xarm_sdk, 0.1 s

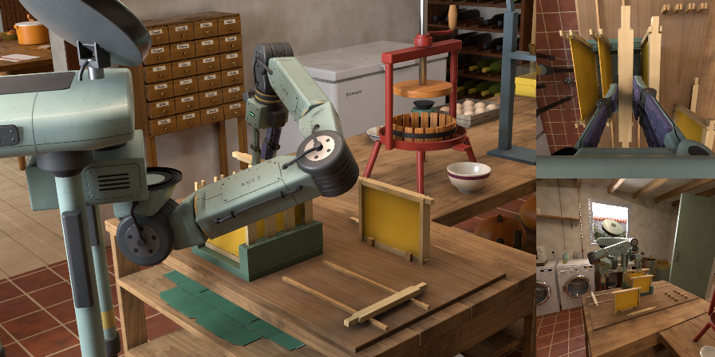R 488 294 1066, -12 22 -97, 89 45 0, 21. Base. Camera 242 -1408 1583, 14 94 -31, 99 -16 -5
arm.set_servo_cartesian([487.9, 294.0, 1066.4, -179.8, -14.5, 116.7])
arm.set_gripper_position(149)
base.move(0.0, 0.0, 0.0)

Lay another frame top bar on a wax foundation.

arm.set_servo_cartesian([485.6, 305.2, 1046.4, -179.9, -15.2, 119.2])
arm.set_gripper_position(3)
base.move(-0.1, 0.0, 0.0)
